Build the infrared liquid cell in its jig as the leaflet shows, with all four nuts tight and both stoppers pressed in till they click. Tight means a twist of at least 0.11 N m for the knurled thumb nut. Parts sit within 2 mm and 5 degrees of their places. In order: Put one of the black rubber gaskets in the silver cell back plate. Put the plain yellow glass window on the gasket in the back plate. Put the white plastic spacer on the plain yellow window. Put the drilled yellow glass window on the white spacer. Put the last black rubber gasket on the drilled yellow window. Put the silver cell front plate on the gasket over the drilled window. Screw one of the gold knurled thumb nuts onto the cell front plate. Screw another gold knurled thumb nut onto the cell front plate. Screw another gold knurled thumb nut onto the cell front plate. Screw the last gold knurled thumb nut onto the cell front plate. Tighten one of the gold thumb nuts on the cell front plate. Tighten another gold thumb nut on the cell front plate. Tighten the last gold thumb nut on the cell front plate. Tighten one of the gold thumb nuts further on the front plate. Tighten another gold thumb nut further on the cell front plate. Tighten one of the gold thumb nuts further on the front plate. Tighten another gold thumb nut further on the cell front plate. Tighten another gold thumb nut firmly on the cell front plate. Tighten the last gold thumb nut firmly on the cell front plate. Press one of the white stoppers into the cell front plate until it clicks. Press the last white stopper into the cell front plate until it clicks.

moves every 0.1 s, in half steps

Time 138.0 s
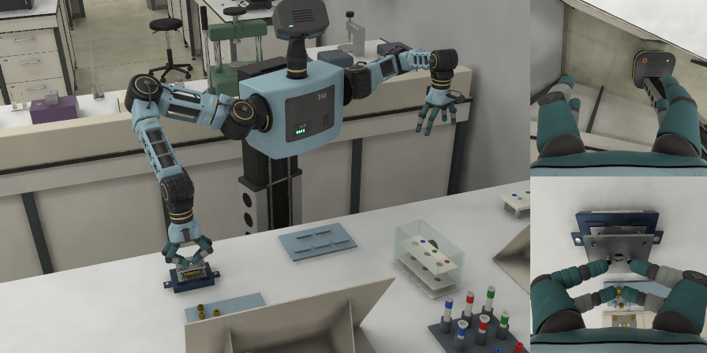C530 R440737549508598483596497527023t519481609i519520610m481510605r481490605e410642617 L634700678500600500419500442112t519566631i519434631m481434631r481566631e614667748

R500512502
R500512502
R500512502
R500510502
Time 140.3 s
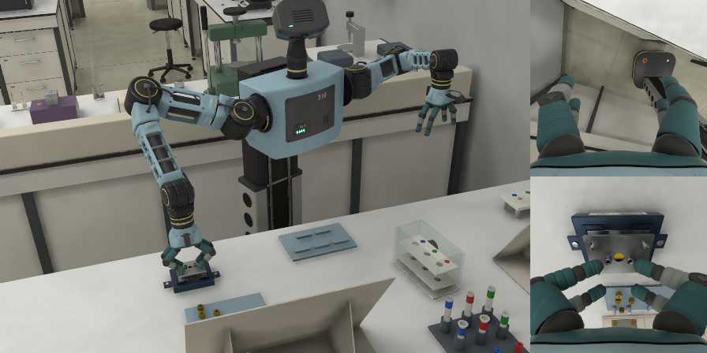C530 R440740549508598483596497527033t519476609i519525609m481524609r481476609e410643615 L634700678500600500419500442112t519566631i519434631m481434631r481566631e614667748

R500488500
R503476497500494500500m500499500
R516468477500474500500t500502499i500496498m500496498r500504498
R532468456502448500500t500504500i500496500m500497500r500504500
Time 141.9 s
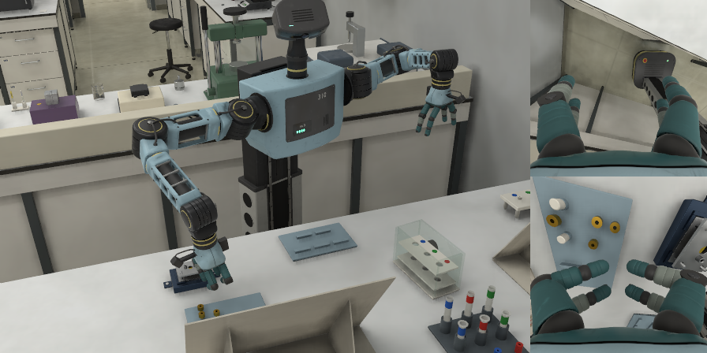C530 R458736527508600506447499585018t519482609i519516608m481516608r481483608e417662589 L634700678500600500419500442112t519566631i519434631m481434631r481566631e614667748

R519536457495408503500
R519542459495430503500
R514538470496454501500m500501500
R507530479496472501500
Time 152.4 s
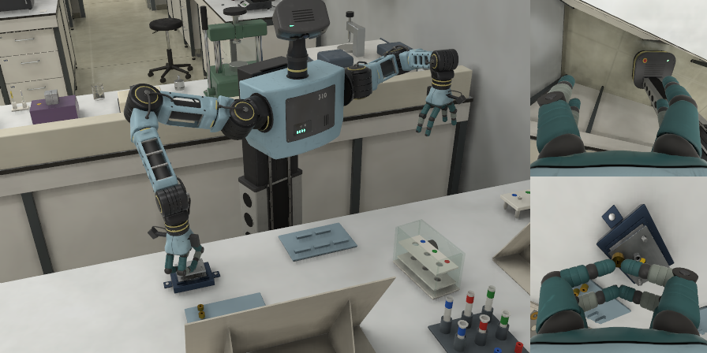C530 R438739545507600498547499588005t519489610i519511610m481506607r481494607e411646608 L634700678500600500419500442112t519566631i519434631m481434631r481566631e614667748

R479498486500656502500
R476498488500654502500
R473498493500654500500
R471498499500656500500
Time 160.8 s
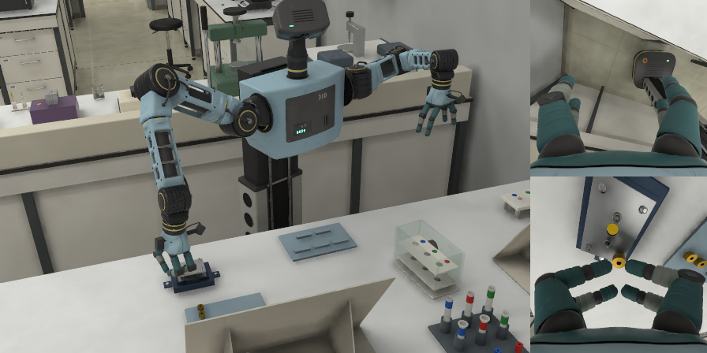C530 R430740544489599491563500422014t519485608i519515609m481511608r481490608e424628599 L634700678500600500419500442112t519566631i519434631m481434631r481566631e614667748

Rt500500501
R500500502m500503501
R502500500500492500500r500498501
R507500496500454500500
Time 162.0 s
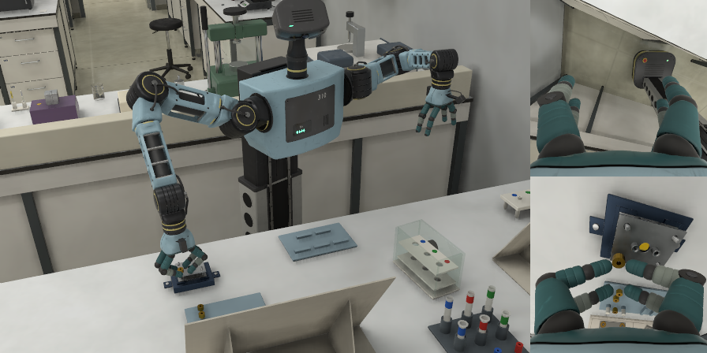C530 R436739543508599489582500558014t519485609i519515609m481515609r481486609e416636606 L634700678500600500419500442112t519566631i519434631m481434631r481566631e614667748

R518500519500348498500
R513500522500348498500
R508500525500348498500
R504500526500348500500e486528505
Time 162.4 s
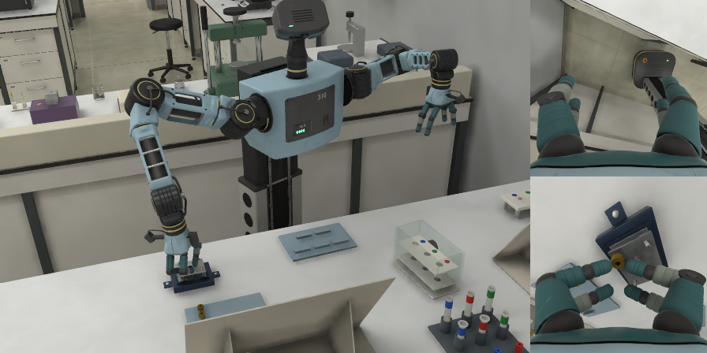C530 R439740547514599499513500599014t519485609i519515609m481515609r481486609e413641608 L634700678500600500419500442112t519566631i519434631m481434631r481566631e614667748

R498498526498348500500e489526503
R492498525498348500500e492524500
R488500524500348500500e495518497
R484500521500348500500e498514493
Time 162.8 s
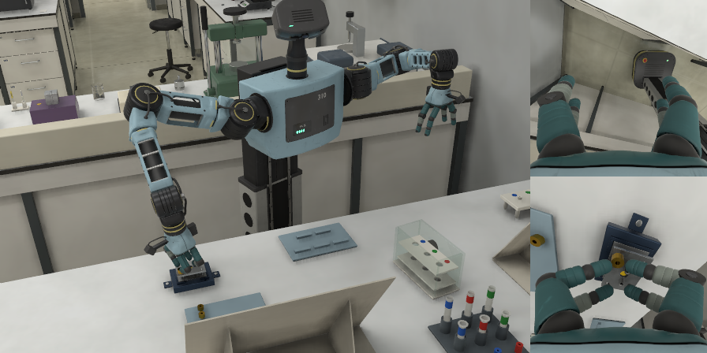C530 R437740551510599509435500576014t519485609i519515609m481515609r481486609e411645608 L634700678500600500419500442112t519566631i519434631m481434631r481566631e614667748

R482500516500348500500e498512493
R479500511500348500500e497512497
R476500506500348500500
R475500502502348500500
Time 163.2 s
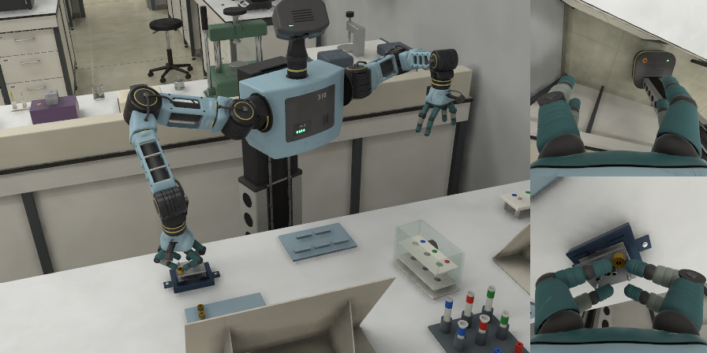C530 R434740553500599513400500503014t519485609i519515609m481515609r481486609e411647607 L634700678500600500419500442112t519566631i519434631m481434631r481566631e614667748

R474498498502348500500
R477498492502348500500
R478498488500348500500
R482500483500350500500e499500506
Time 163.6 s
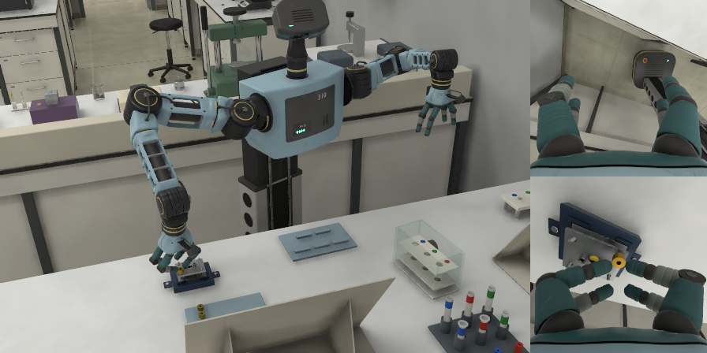C530 R430740551490599510431500428014t519485609i519515609m481515609r481486609e411647607 L634700678500600500419500442112t519566631i519434631m481434631r481566631e614667748

R486500480500350500500t500505500i500495500m500495500r500505500e495502511
R491500477500348500500
R495500478500354500500t500505500r500505500
R498498483500390500500t500500499i500500501m500495500r500505500
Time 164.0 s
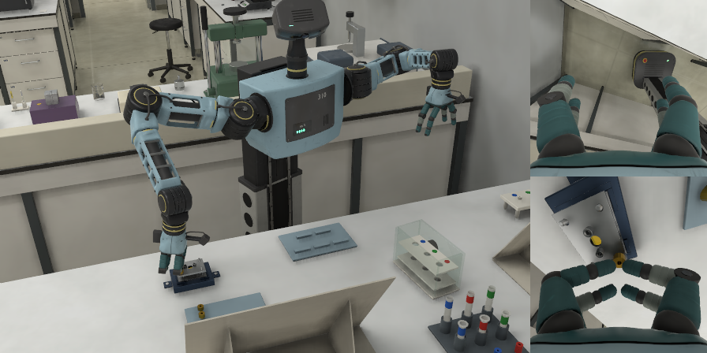C530 R429739547486599500504500400006t519490609i519512609m481510609r481490609e411647608 L634700678500600500419500442112t519566631i519434631m481434631r481566631e614667748

R499500489500430500500i500501500m500495500r500505500
R500500494500464500500t500498500r500505500
R500500498500490500500t500501500i500499500m500500499r500500499
R500500508500538500500t500503499i500496498m500498498r500502497
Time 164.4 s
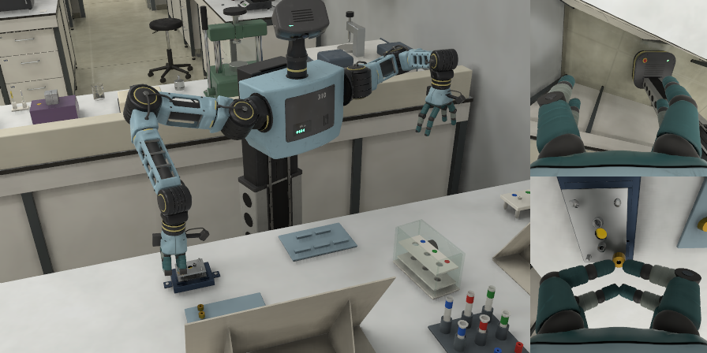C530 R428740546487599497525500403007t519489609i519512609m481508609r481493609e411646609 L634700678500600500419500442112t519566631i519434631m481434631r481566631e614667748

R500500516500590500500t500504498i500495497m500497497r500503496e499506498
R502500523500630500500
R506500524500648502500t500503498i500494497m500496498r500504498
R511500523500654502500m500496498r500504498
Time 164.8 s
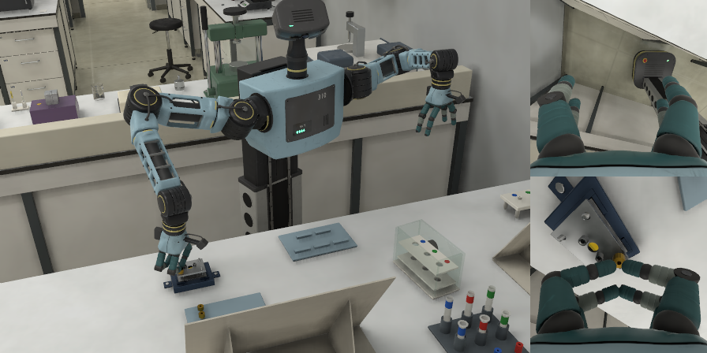C530 R429739550487599506460500408005t519490609i519511609m481506608r481494608e411647608 L634700678500600500419500442112t519566631i519434631m481434631r481566631e614667748

R515500522500656500500t500504497i500493496m500496497r500505497
R518500519500658500500m500495496e501504496
R521500514502658500500t500505497i500492495m500494496r500506496e498506500
R525500508502658500500
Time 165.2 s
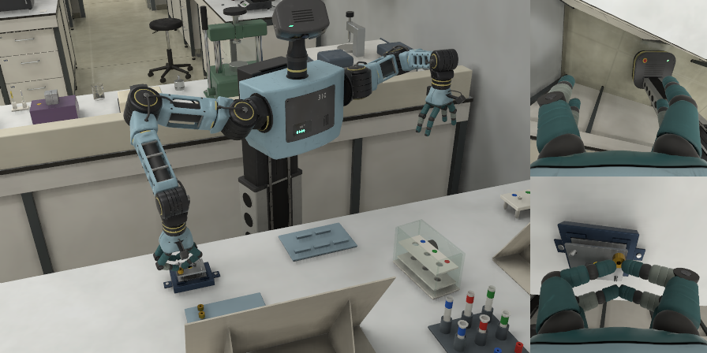C530 R432739552496599513404500471005t519490609i519511609m481506608r481495608e411647607 L634700678500600500419500442112t519566631i519434631m481434631r481566631e614667748

R524500504500658500500
R523500498500658500500
R522500493500656500500
R519500488500656500500
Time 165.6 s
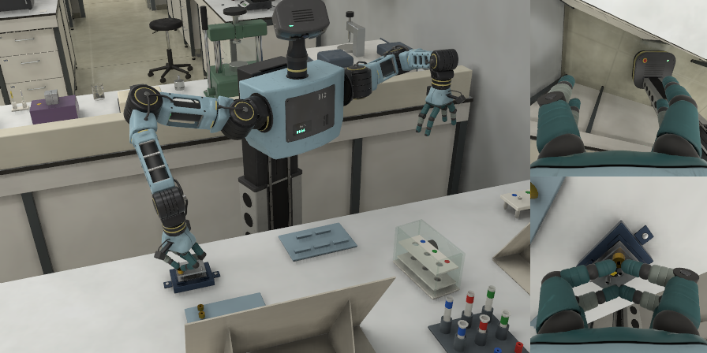C530 R436739552507599512416500554005t519490609i519511609m481506608r481495608e411646607 L634700678500600500419500442112t519566631i519434631m481434631r481566631e614667748

R517500484500658500500e503488505
R513500481500658500500e502488507
R508500477500658500500
R502500478500658500500
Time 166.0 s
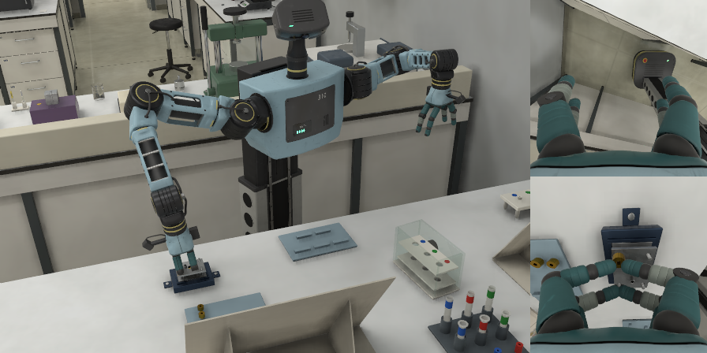C530 R439740548513599502486500599005t519490609i519511609m481506608r481495608e412644608 L634700678500600500419500442112t519566631i519434631m481434631r481566631e614667748

R498500477500658500500
R491500479500658500500e511474497
R486500480498658500500
R481500485498656500500
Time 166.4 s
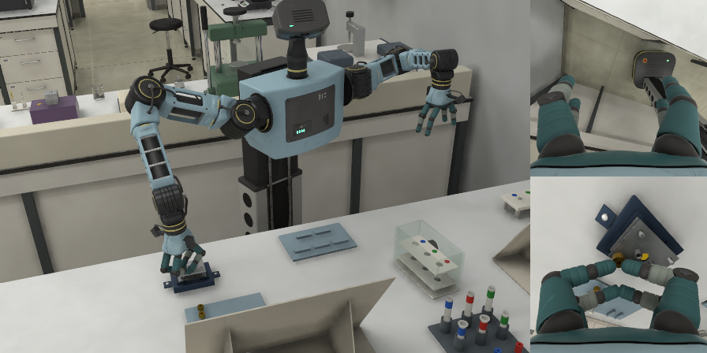C530 R437740544510599491566500575005t519490609i519511609m481506608r481495608e413640607 L634700678500600500419500442112t519566631i519434631m481434631r481566631e614667748

R478500488498656500500
R475500494500658500500
R474500498500658500500e529466474
R474500504500658500500e532468471
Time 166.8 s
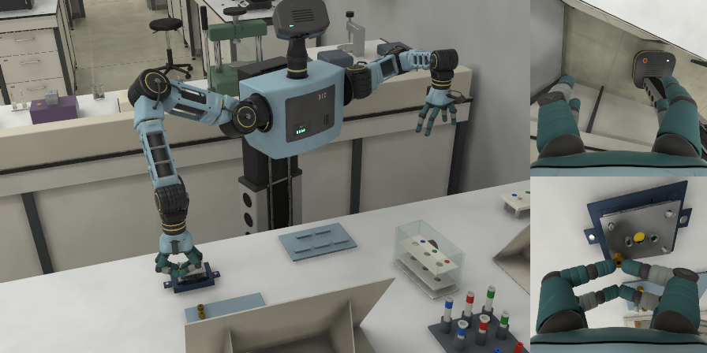C530 R434740542500599487600500498005t519490609i519511609m481506608r481495608e418634604 L634700678500600500419500442112t519566631i519434631m481434631r481566631e614667748

R475500508500650502500t500504497i500494496m500496497r500504497e529472474
R481500510498614501500t500501499i500498499m500499499r500502499
R488500507498574501500t500499500i500501500m500501500r500499500
Rt500496500i500504500m500503500r500497500
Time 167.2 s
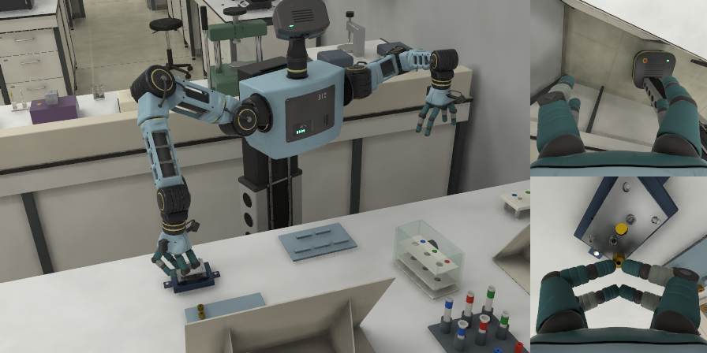C530 R431740543492599489581500442005t519489609i519511609m481507608r481494608e422630601 L634700678500600500419500442112t519566631i519434631m481434631r481566631e614667748

Rt500494500i500506500m500505500r500495500
R498500501500504500500t500496500i500505500
Ri500501500m500505500r500494500
Rm500504501r500495501
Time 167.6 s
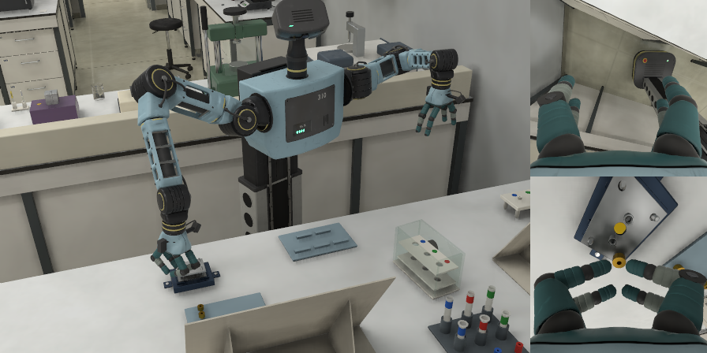C530 R430740543491599489579500439015t519485609i519515609m481512608r481488608e422630601 L634700678500600500419500442112t519566631i519434631m481434631r481566631e614667748

Ri500499500
R502500500500492500500m500502501
R507500498500452500500
R514500495500406500500
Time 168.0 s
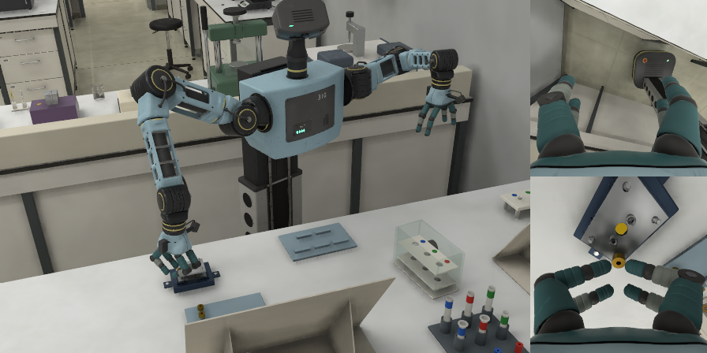C530 R431740543493599488586500449014t519485609i519515609m481514609r481486609e422630601 L634700678500600500419500442112t519566631i519434631m481434631r481566631e614667748

R519498497500370500500r500499500
R523498498500352500500
R526498502500346500500
R525500508500344500500e468540527
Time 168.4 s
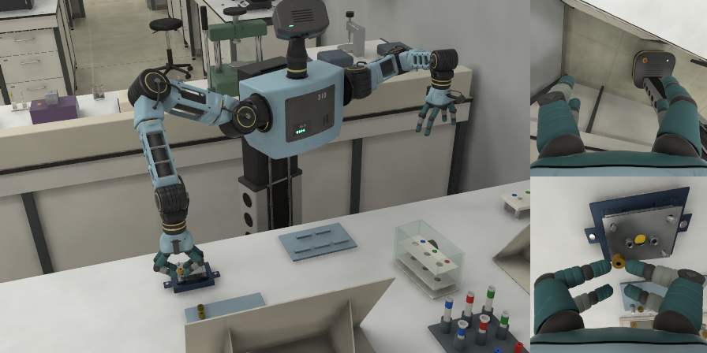C530 R435740543503599487597500525014t519485609i519515609m481515609r481485609e418634604 L634700678500600500419500442112t519566631i519434631m481434631r481566631e614667748

R524500512498342500500
R520500518500342498500
R515500520500342498500
R511498523500344498500
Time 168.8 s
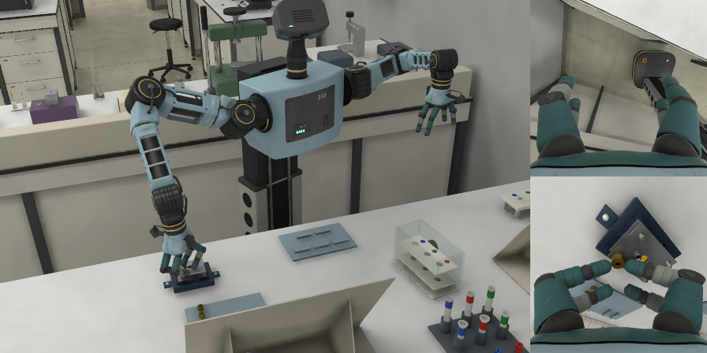C530 R438740545512599494544500590014t519485609i519515609m481515609r481485609e413640608 L634700678500600500419500442112t519566631i519434631m481434631r481566631e614667748

R506500526500344498500
R501500527498342500500e486530505
R496500526500342500500
R490498524498342500500
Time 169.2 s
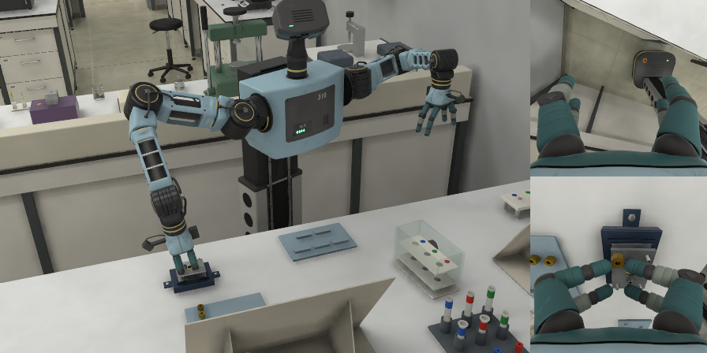C530 R438740550513599505461500592014t519485609i519515609m481515609r481485609e411644608 L634700678500600500419500442112t519566631i519434631m481434631r481566631e614667748

R486500521500344500500
R481500518500344500500
R478500513500344500500
R475498510500344500500e499510498
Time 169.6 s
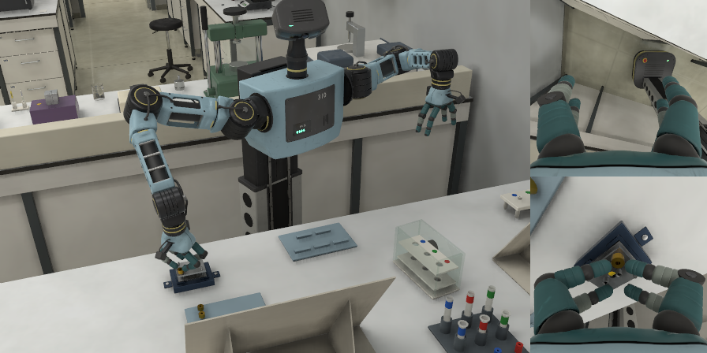C530 R435740552504599513405500531014t519485609i519515609m481515609r481485609e411646607 L634700678500600500419500442112t519566631i519434631m481434631r481566631e614667748

R474498504500344500500e499510498
R475498500502344500500e498508500
R477500494502342500500e499504498
R478500488500342500500e500502500
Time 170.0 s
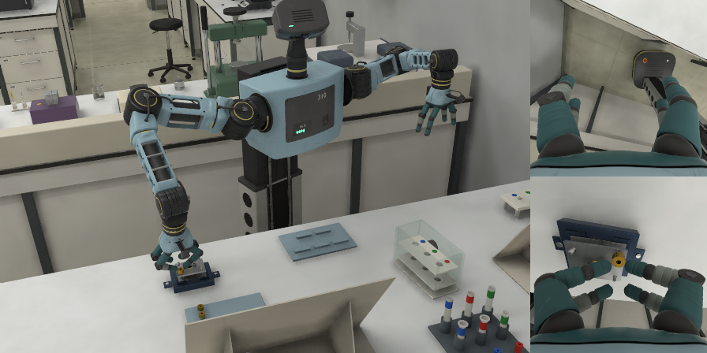C530 R431740552493599512415500448014t519485609i519515609m481515609r481485609e411647607 L634700678500600500419500442112t519566631i519434631m481434631r481566631e614667748

R482500483500344500500e499500504
R485500480500344500500t500505500i500495500m500495500r500505500
R491498477500344500500
R495498478500350500500t500505500i500495500m500495500r500505500
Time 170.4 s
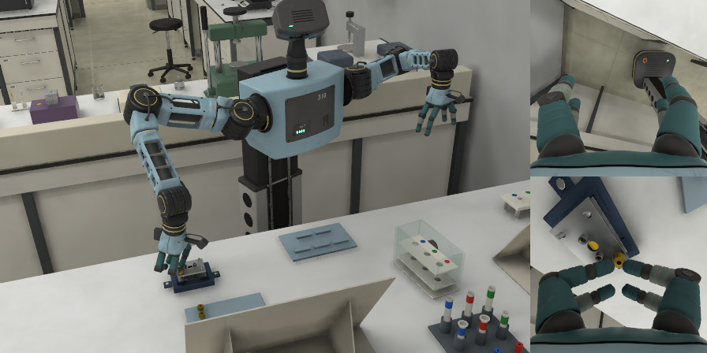C530 R429740548487599502484500401007t519489609i519512609m481511609r481488609e411647608 L634700678500600500419500442112t519566631i519434631m481434631r481566631e614667748

R498498483500386500500t500505500i500501500m500495500r500505500
R501500490500428500500t500501500i500501500m500495500r500505500
R499500496500462500500t500499500m500495500r500505500
R500500498500488500500t500501500i500499500m500500499r500500499
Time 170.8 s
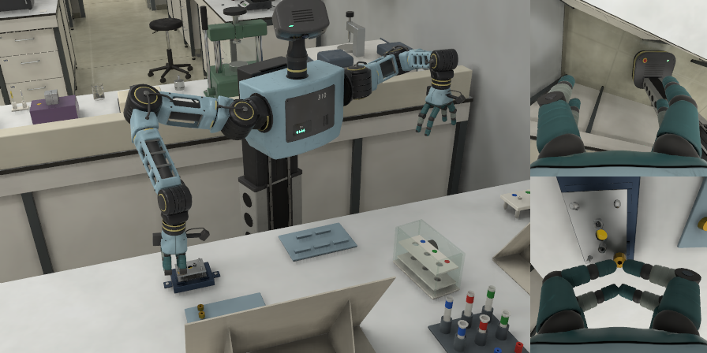C530 R429740546487599497525500403006t519490609i519512609m481507609r481493609e411646609 L634700678500600500419500442112t519566631i519434631m481434631r481566631e614667748

R499500506500538500500t500503498i500496497m500498497r500502497e498506500
R500500516500590500500t500506497i500493496m500495495r500505495
R502500523500630500500t500506496i500492495m500493495r500507495
R506500524500650502500
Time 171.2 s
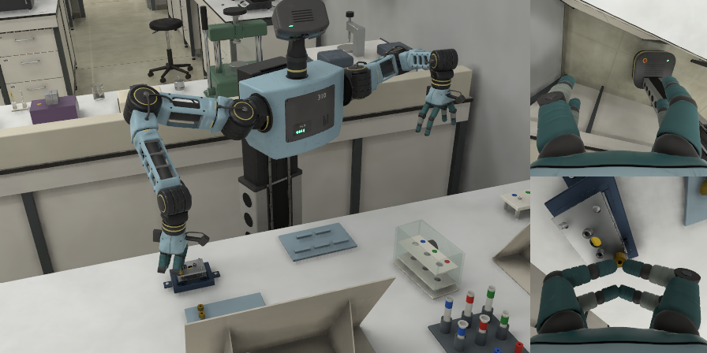C530 R429740549487599503480500402005t519491609i519512609m481505607r481494607e411647608 L634700678500600500419500442112t519566631i519434631m481434631r481566631e614667748

R511500523500656502500e500506492
R515500520502656500500
R518500517500656500500i500491494
R521500514502658500500
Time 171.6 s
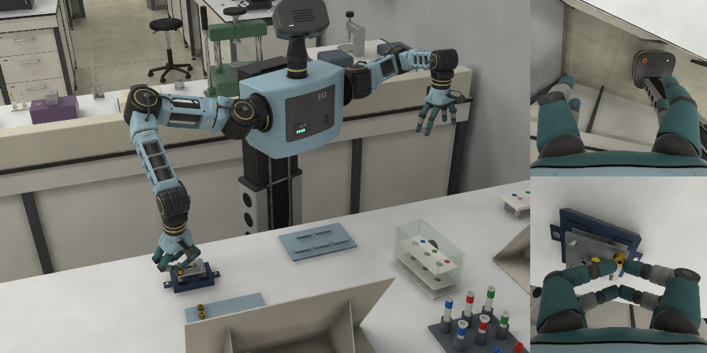C530 R431740552493599512413500451005t519491609i519512609m481505607r481494607e411647607 L634700678500600500419500442112t519566631i519434631m481434631r481566631e614667748

R523500508502658500500
R524500504502658500500e500500502
R523500498500658500500e498500508
R520502493500658500500
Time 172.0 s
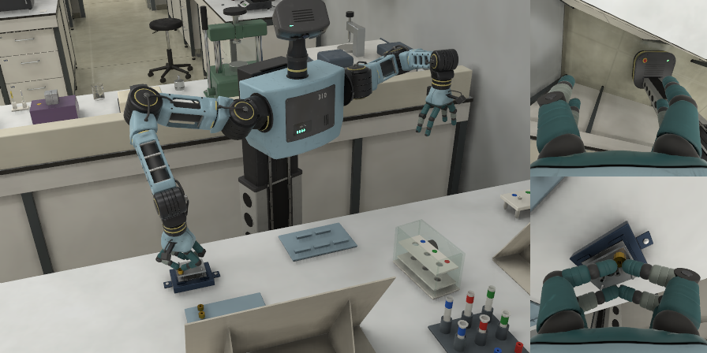C530 R436740552505599513406500535005t519491609i519512609m481505607r481494607e411647607 L634700678500600500419500442112t519566631i519434631m481434631r481566631e614667748

R517502488500658500500
R514502485500658500500
R511502482500658500500
R505500479500658500500e505482505
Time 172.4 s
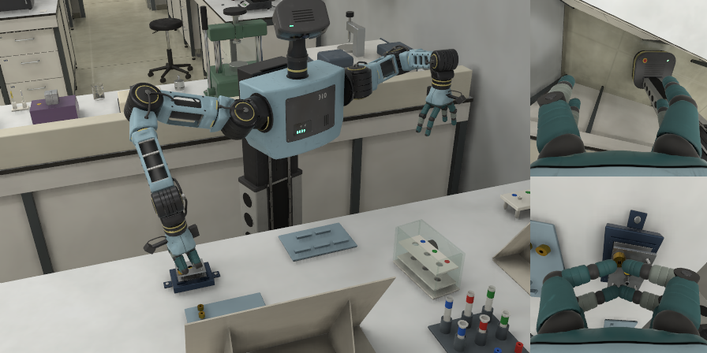C530 R439740549513599505465500594005t519491609i519511609m481505607r481494607e411645608 L634700678500600500419500442112t519566631i519434631m481434631r481566631e614667748

R500500477500658500500
R495500478500658500500
R490500481500658500500
R486500482500658500500e514470493
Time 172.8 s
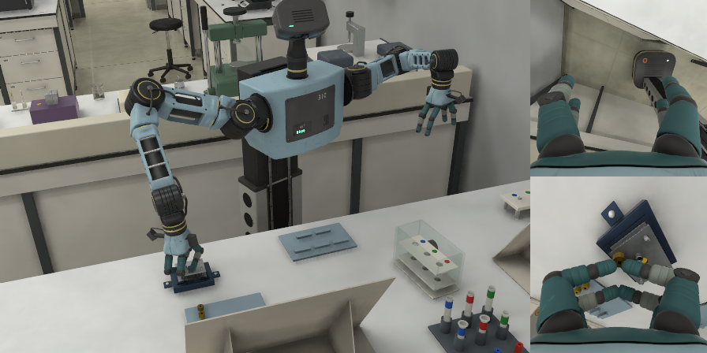C530 R438740545512599494549500587005t519491609i519511609m481505607r481494607e413641608 L634700678500600500419500442112t519566631i519434631m481434631r481566631e614667748

R481500487498658500500
R478500490498658500500
R476500496498658500500
R475500500500658500500
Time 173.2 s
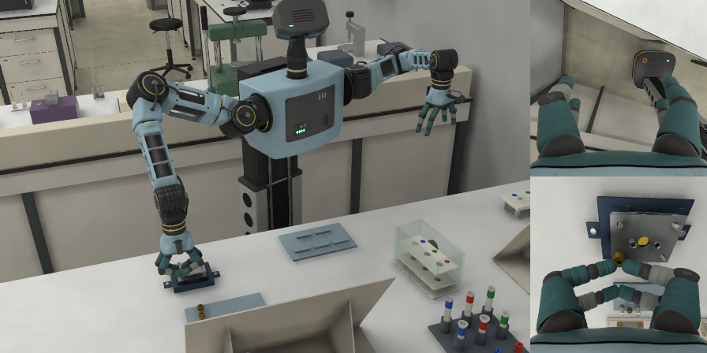C530 R434740542503599487598500520005t519491609i519511609m481505607r481494607e416636605 L634700678500600500419500442112t519566631i519434631m481434631r481566631e614667748

R474500506500656500500e529468474
R477500511500650500500t500505497i500494496m500496497r500504497e527474476
R483500510498616501500t500502499i500498499m500499499r500501499
R489500510498574501500t500499500i500501500m500501500r500499500
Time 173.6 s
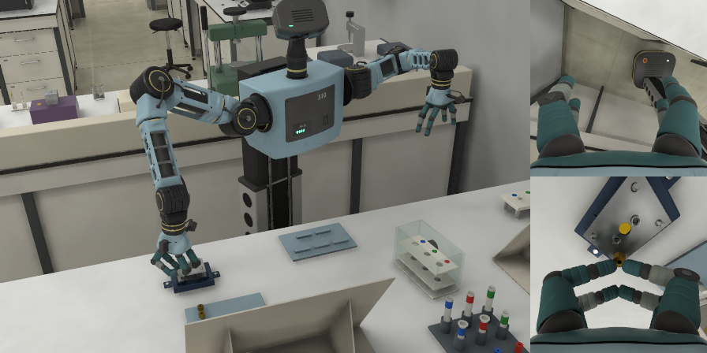C530 R431740543493599488585500447005t519491609i519512609m481506607r481494607e420631602 L634700678500600500419500442112t519566631i519434631m481434631r481566631e614667748

Rt500496500i500503500m500503500r500497500
R499500504500514500500t500494500i500506500m500505500r500495500
hold
Ri500502500m500506501r500495501
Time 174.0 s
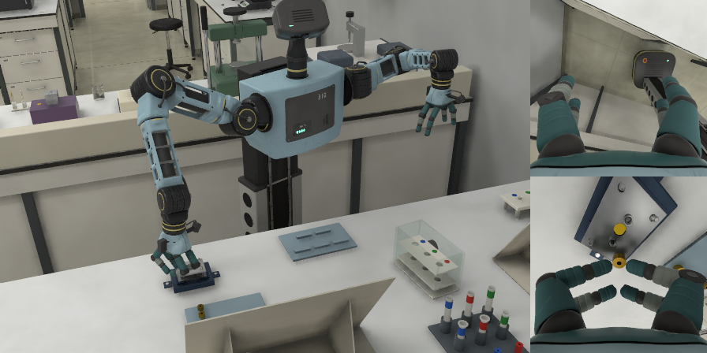C530 R430740543492599489579500439015t519485609i519516609m481510608r481489608e421630601 L634700678500600500419500442112t519566631i519434631m481434631r481566631e614667748

Ri500499500r500496501
Rm500504501
R500500500500492500500r500498501
R507500498500452500500
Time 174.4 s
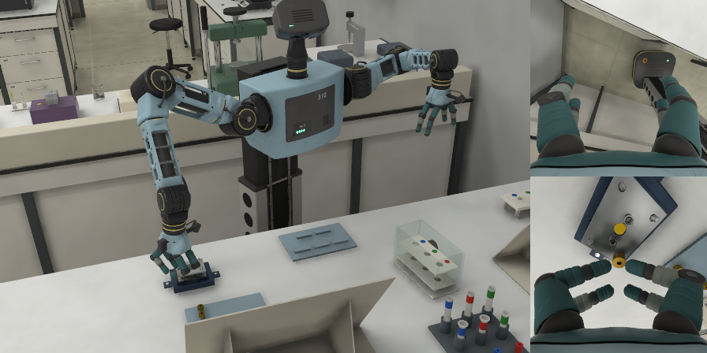C530 R431740543492599489580500440014t519485609i519515609m481514609r481486609e421631601 L634700678500600500419500442112t519566631i519434631m481434631r481566631e614667748

R514500495500404500500
R520500495500366500500
R523500498500348500500
R524500502498342500500e468536529
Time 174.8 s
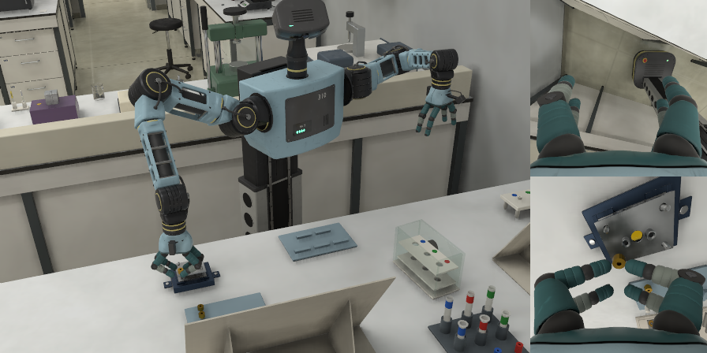C530 R434740542501599487600500505014t519485609i519515609m481515609r481486609e418633604 L634700678500600500419500442112t519566631i519434631m481434631r481566631e614667748

R525500508498340500500e468540527
R523500514498338500500e471540524
R520500518500338500500e477538517
R515498522500338500500
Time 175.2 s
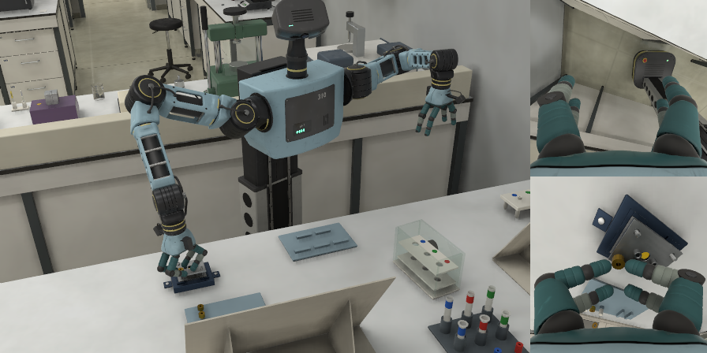C530 R437740545511599492559500580014t519485609i519515609m481515609r481486609e414639607 L634700678500600500419500442112t519566631i519434631m481434631r481566631e614667748

R510500525500338500500
R506500526500338498500
R501500527500338498500
R494498525500338500500e492524498
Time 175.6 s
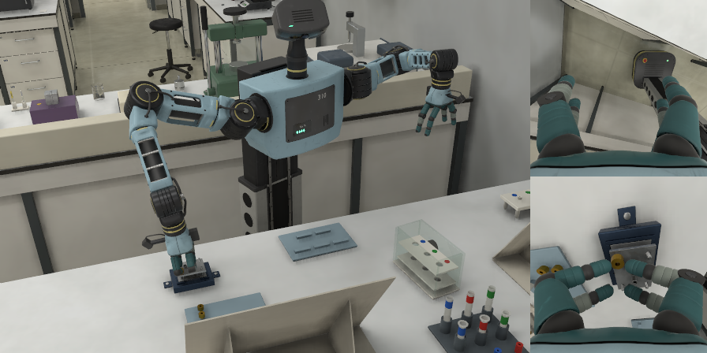C530 R438740549513599504475500597014t519485609i519515609m481515609r481486609e412644608 L634700678500600500419500442112t519566631i519434631m481434631r481566631e614667748

R488498524500338500500e492522498
R482500522500340500500
R479500517500340500500t500505500i500495500m500495500r500505500
R476500513500340500500
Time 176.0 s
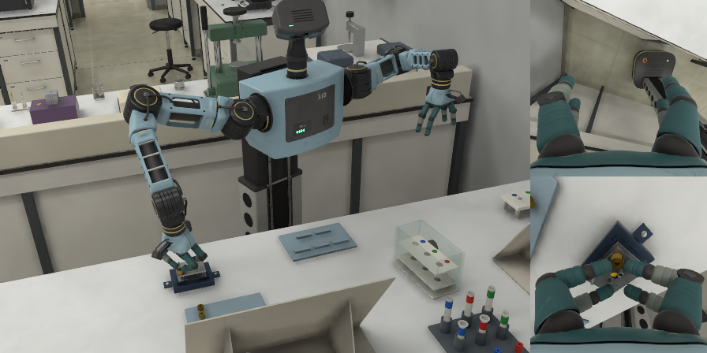C530 R436740552506599512410500543010t519487609i519513609m481513609r481487609e411647608 L634700678500600500419500442112t519566631i519434631m481434631r481566631e614667748

R477498509500346500500t500505500i500495500r500505500
R480500505502382500500t500499500i500495500m500495500r500505500
R487500503502426500500i500501500m500495500r500505500
R493502502500462500500i500501500r500505500
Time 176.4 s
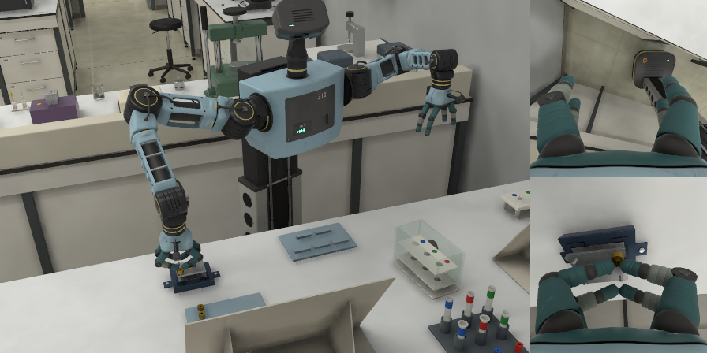C530 R432740553497599514402500482007t519487609i519510609m481508609r481493609e411647607 L634700678500600500419500442112t519566631i519434631m481434631r481566631e614667748

R498502500500488500500t500501500i500499500m500499500r500500499
R506500501500534500500t500503498i500496498m500498498r500502498e497506503
R514500501500582500500t500505497i500493496m500495496r500505496
R521500499500620500500t500503498i500495497m500497497r500503497
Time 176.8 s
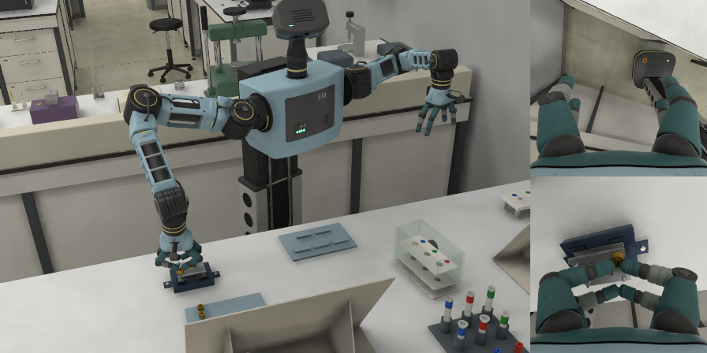C530 R434740553500599514400500503005t519488609i519510609m481506608r481494608e411647607 L634700678500600500419500442112t519566631i519434631m481434631r481566631e614667748

R522500495500638500500t500503498i500495497r500503497
R521500489500644500500m500497497r500503497
R518500486500644498500t500504498i500494496m500496497r500504497e501494504
R515500483500644498500i500493496r500505497e500492506
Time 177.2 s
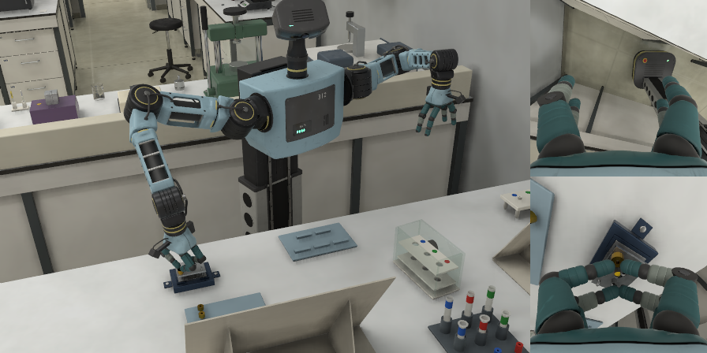C530 R437740551510599509431500572005t519488609i519510609m481506607r481494607e411646608 L634700678500600500419500442112t519566631i519434631m481434631r481566631e614667748

R511500480500646500500e503488505
R506500477500646500500t500505496i500492494m500495496r500506496e505484503
R502502476500646500500e506482501
R496500476500646500500e508480500
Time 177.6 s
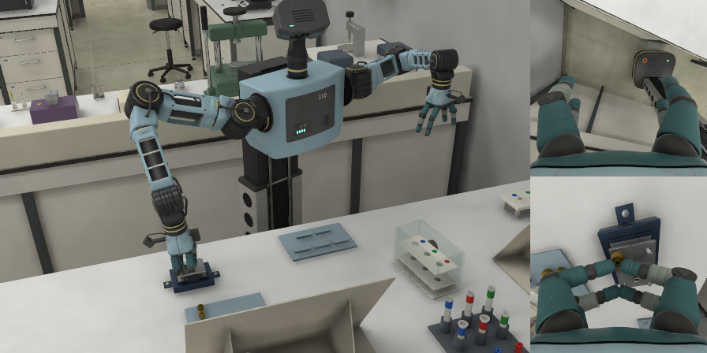C530 R439740547513599500503500600005t519488609i519509609m481506607r481495607e412644608 L634700678500600500419500442112t519566631i519434631m481434631r481566631e614667748

R491500477500646500500
R486500480500646500500
R482500483498644500500
R477500486498644500500e517468488
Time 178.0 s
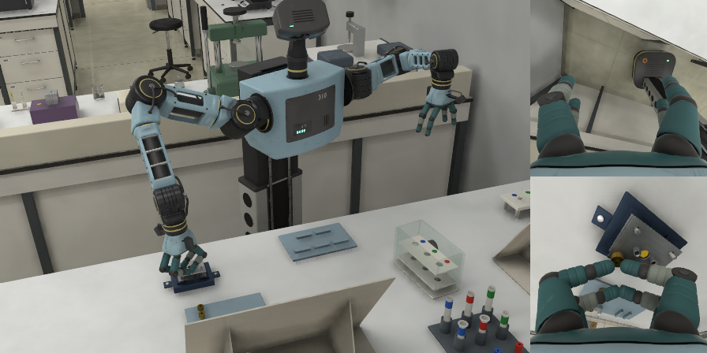C530 R438740544509599490574500568005t519488608i519509609m481506607r481495607e414639607 L634700678500600500419500442112t519566631i519434631m481434631r481566631e614667748

R476500490498644500500e520470485
R472500495500646500500e521470483
R471500501500646500500
R472500505500644500500
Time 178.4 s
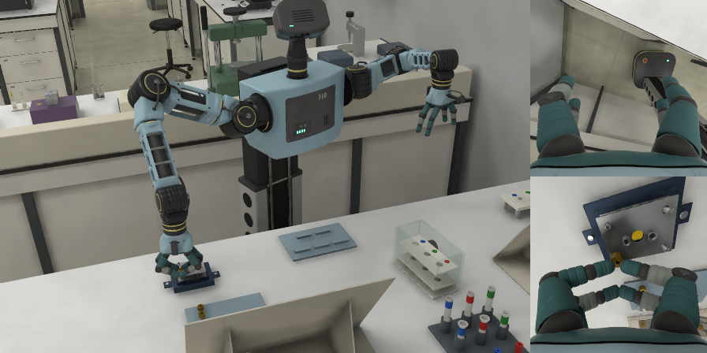C530 R434740542499599486600500494005t519488608i519510609m481506607r481495607e417635604 L634700678500600500419500442112t519566631i519434631m481434631r481566631e614667748

R475500510500638500500t500504498i500494496m500496497r500504497
R481500512500606502500t500501499i500498499m500499499r500501499
R487500511500568502500t500499500i500501500m500501500r500499500
R492500508500534502500t500496500i500503500m500503500r500497500
